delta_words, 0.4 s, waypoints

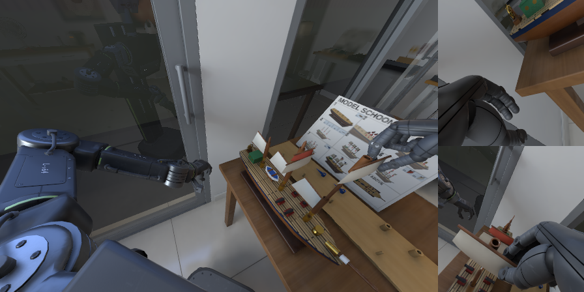R 300 213 175, -24 97 -10, -40 0 92, 1, tips 13 32 105, 20 46 105, 6 45 106, -8 34 48, -18 34 44. L -59 533 368, 9 98 15, -50 17 -85, 21, tips 13 -23 105, 19 -57 105, 5 -56 105, -8 -34 55, -18 -32 50. Base. Camera 1315, 0 69 72, 100 0 0

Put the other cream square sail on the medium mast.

R right 1 down 21 away 1 tipaway 1 ccw 3 tipright 1 close 1t502516494i498491496m498492495r500500500l500501499 L right 0 open 1t499500500m500500500r500500500l500500500 B500500500
